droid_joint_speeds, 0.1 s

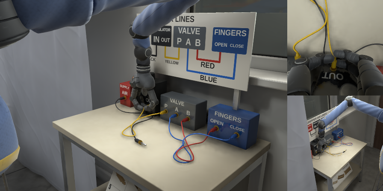R joints 102 28 -120 93 -65 8 82, 829 -160 36, 3 0 -100, 30 95 1, 0, tips 0 -14 157, 15 4 159, -15 13 160. Torso joints 605. Camera -191 -627 447, 87 40 -29, 42 -91 -1

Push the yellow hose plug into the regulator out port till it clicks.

[0.00, 0.02, 0.02, 0.07, -0.01, -0.03, 0.05, 1.00, 0.000, 0.000, 0.000, 0.000, 0.000, 0.000, 0.000, 0.000, 0.000, 0.000]
